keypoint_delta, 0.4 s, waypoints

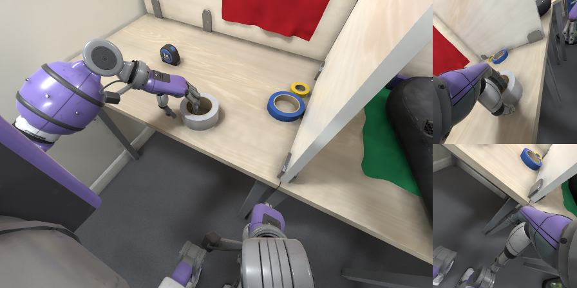R 80 463 40, -11 97 -20, 46 23 86, 96, tips 15 -12 123, 21 106 124, 4 106 125, -13 107 122. L -95 388 350, 17 99 3, -97 17 -20, 46, tips 15 -16 124, 21 -77 126, 4 -77 125, -13 -78 122. Camera 435, 0 85 53, 100 0 0

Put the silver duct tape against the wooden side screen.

R499500499501502502502500502r500500500 L501514499494500499503499501t500500500m500500500r500500500
